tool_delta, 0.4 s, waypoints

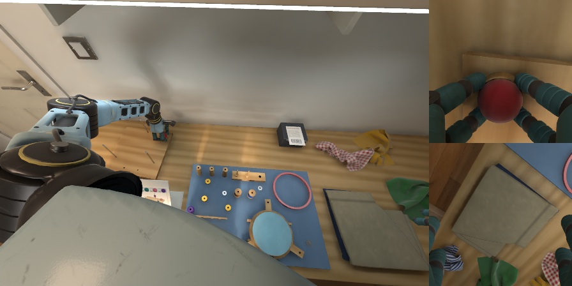R 542 426 5, 0 100 0, -52 0 85, 112, tips 19 -66 131, 19 66 131, -19 66 131, -19 -66 131. L -275 713 498, 0 100 0, -7 0 -100, 26, tips 19 21 131, 19 -21 131, -19 -18 131, -19 18 131. Base. Head 29 57. Camera 749, 0 84 54, 100 0 0

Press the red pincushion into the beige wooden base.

R500499500500500500500i500500500m500500500r500500500 L500500495500500501485t500498499i502504499m502504498r501495498 B500500500 E500499
